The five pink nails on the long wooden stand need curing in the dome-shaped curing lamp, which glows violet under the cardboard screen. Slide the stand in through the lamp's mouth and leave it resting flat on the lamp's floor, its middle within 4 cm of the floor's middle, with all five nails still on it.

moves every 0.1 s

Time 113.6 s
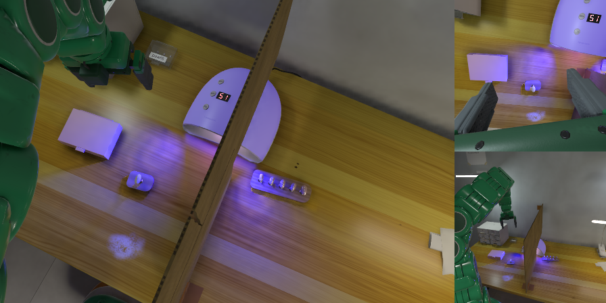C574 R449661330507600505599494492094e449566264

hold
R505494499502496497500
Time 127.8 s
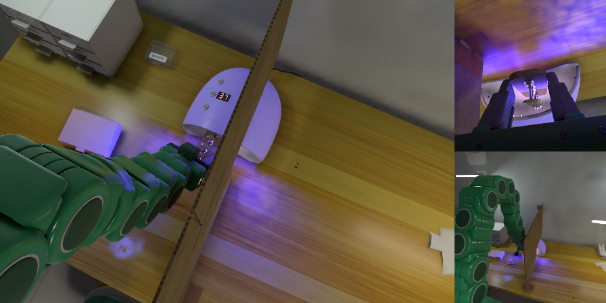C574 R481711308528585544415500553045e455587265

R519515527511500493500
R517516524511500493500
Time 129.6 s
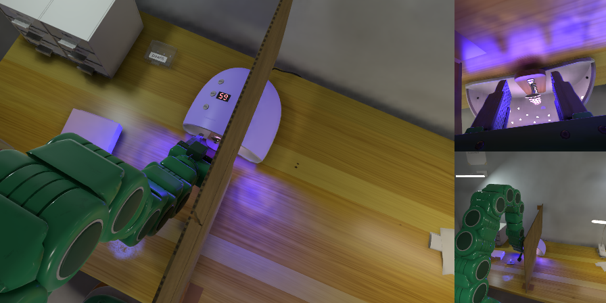C574 R487718315537572558415500553055e461602270

R481480474491500505500
R479474475489501506525
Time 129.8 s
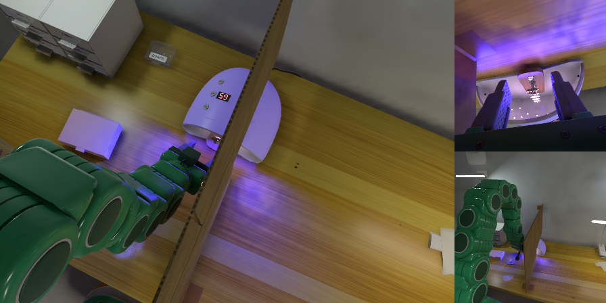C574 R484714311534576555415500553055e457595266

R478472478489501507500
R481473483490500507534
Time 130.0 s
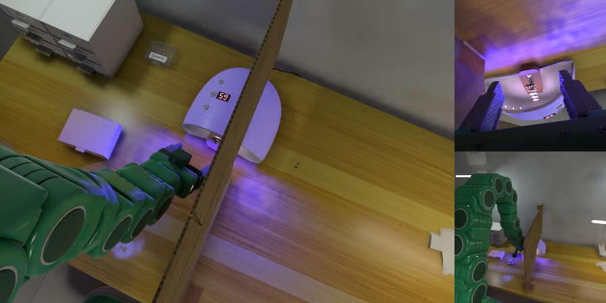C574 R479708306531582548416500554075e451586262

R486479488492500505500
R492485494495500503500
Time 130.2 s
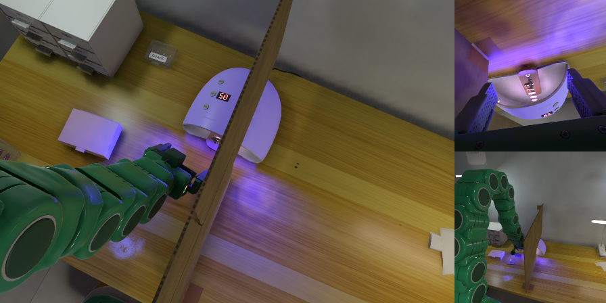C574 R475703303528586544416500554094e448579259

R497494498
hold
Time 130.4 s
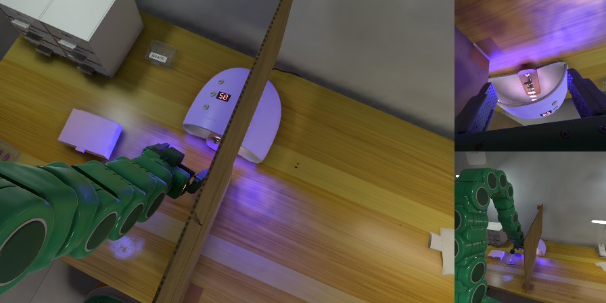C574 R475702303527587542416500553094e447578258

hold
hold
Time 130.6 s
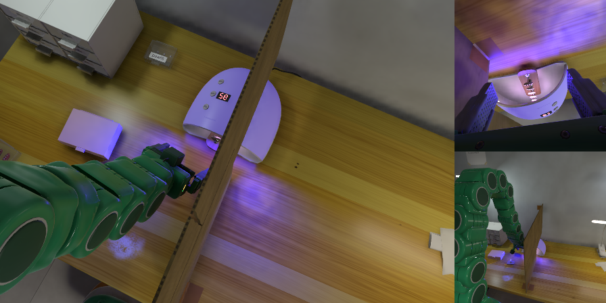C574 R475702303527587542415500553094e447578258

hold
hold
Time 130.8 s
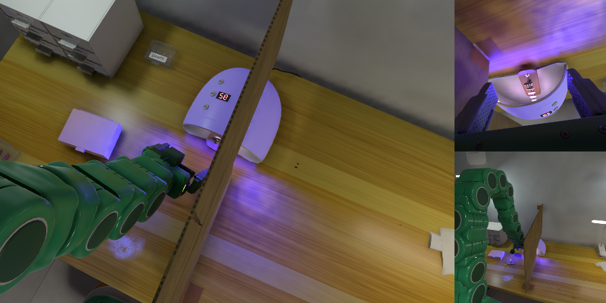C574 R475702303527587542415500553094e447578258

hold
hold
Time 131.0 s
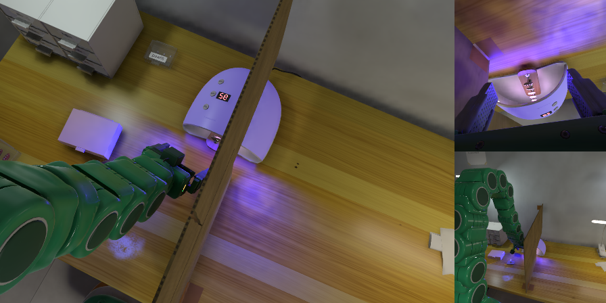C574 R475702303527587542415500553094e447578258

hold
hold
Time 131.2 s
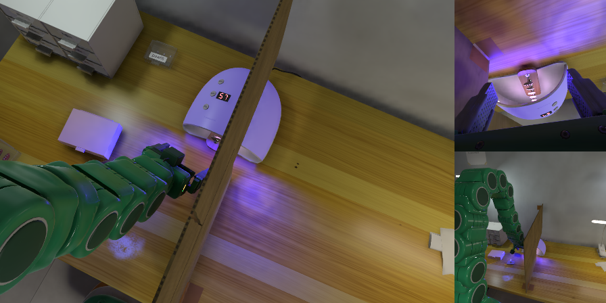C574 R475702303527587542415500553094e447578258

hold
hold
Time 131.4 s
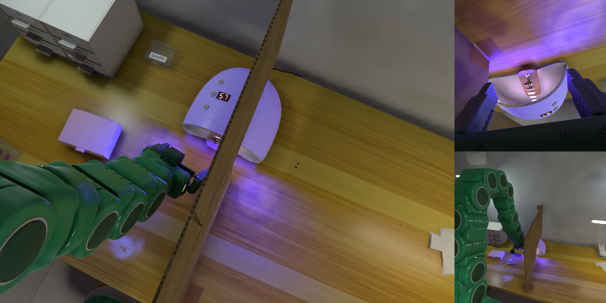C574 R475702303527587542415500553094e447578258

hold
hold
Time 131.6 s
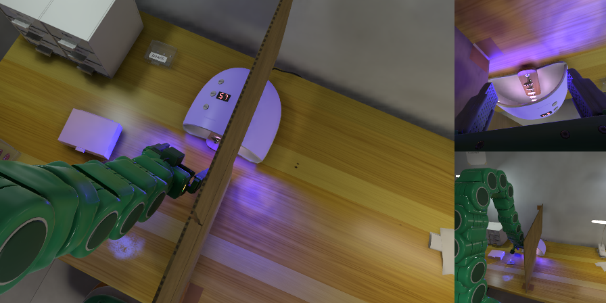C574 R475702303527587542415500553094e447578258

hold
hold
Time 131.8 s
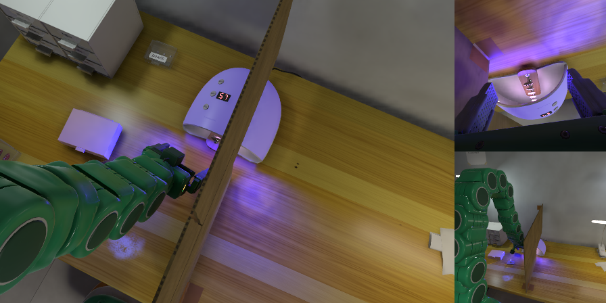C574 R475702303527587542415500553094e447578258

done
